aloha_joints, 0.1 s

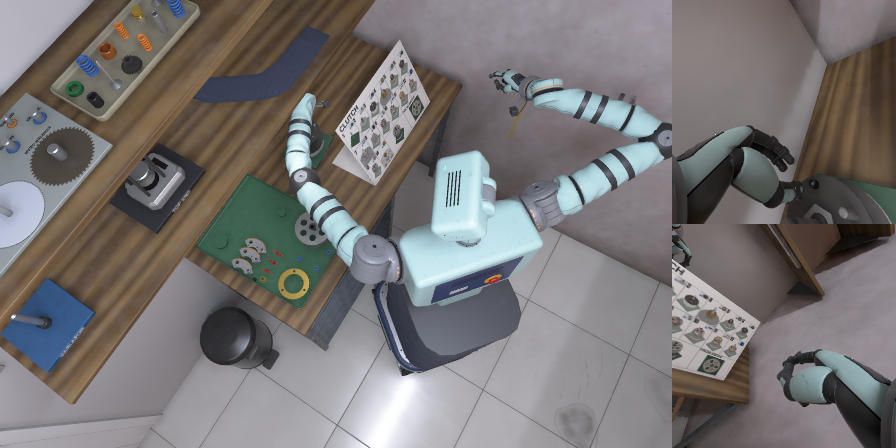R joints 47 109 -28 133 88 -59 71, 440 -317 1163, 26 2 -97, 96 8 26, 0, tips 28 65 80, 24 92 102, 4 34 54. L joints 79 40 -65 45 81 -63 49, 716 260 981, 0 0 -100, -100 -9 0, 21, tips 13 -22 104, 20 -55 105, 5 -56 105. Torso joints 288. Base. Camera -250 330 2351, 35 -3 -93, -31 -95 -8
[1.373, 0.690, -1.133, 0.782, 1.413, -1.093, 0.852, 0.26, 0.013, -0.022, 0.104, 0.020, -0.055, 0.105, 0.005, -0.056, 0.105, 0.814, 1.909, -0.497, 2.316, 1.537, -1.023, 1.240, 0.00, 0.028, 0.065, 0.080, 0.024, 0.092, 0.102, 0.004, 0.034, 0.054, 0.288, 0.000, 0.000, 0.000]

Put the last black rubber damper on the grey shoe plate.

[1.396, 0.709, -1.119, 0.804, 1.436, -1.142, 0.862, 0.25, 0.012, -0.022, 0.104, 0.020, -0.055, 0.105, 0.005, -0.056, 0.105, 0.814, 1.907, -0.497, 2.315, 1.537, -1.026, 1.240, 0.00, 0.028, 0.065, 0.079, 0.024, 0.091, 0.102, 0.004, 0.034, 0.054, 0.288, 0.000, 0.000, 0.000]
